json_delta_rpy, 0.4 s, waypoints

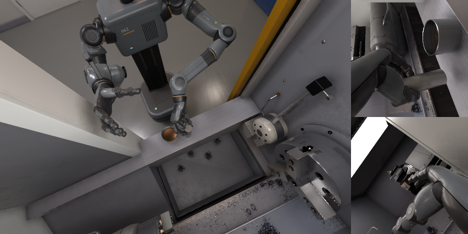R 615 -145 481, 66 74 17, 72 -68 13, 96, tips 17 -13 122, 29 106 124, 6 107 125, -18 107 121. L 643 8 119, 75 28 -60, -40 91 -6, 31, tips 18 -22 124, 26 -69 125, 6 -69 125, -13 -42 57. Camera 830 -58 865, -33 5 -94, 40 91 -9

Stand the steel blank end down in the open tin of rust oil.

{"right": {"position": {"x": -1.6, "y": -0.4, "z": 0.6}}, "left": {"position": {"x": -27.4, "y": -62.4, "z": 51.7}, "rotation": {"roll": 0.7, "pitch": -0.3, "yaw": -5.6}, "grip": 0.17, "thumb": {"thumb_x": 1.8, "thumb_y": -29.5, "thumb_z": -9.2}, "index": {"index_x": -0.9, "index_y": 14.5, "index_z": -4.2}, "middle": {"middle_x": 0.0, "middle_y": 14.6, "middle_z": -6.0}, "ring": {"ring_x": 0.2, "ring_y": 0.8, "ring_z": 0.4}}}
